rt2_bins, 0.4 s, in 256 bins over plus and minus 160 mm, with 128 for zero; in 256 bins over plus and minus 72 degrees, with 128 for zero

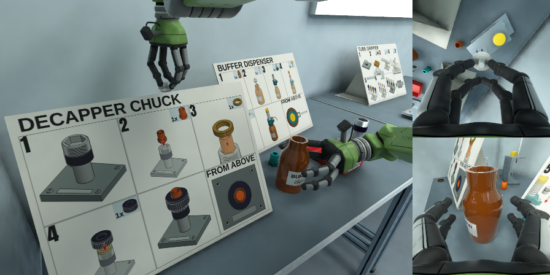R 371 -187 70, 45 87 -20, 89 -46 0, 105, tips 18 -60 147, 18 61 147, -18 61 147, -18 -61 147. L 675 -7 231, 0 0 -100, 91 42 0, 21, tips 19 18 147, 18 -19 147, -18 -5 145, -18 5 145. Base. Camera 95 292 402, 71 -52 -46, -58 -82 3

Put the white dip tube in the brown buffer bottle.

0 128 128 128 128 128 128 43 128 128 128 128 128 128 128 128 128 128 128 128 127 128 159 128 128 128 241 128 128 128 128 128 128 128 128 128 128 128 128 128 128 128
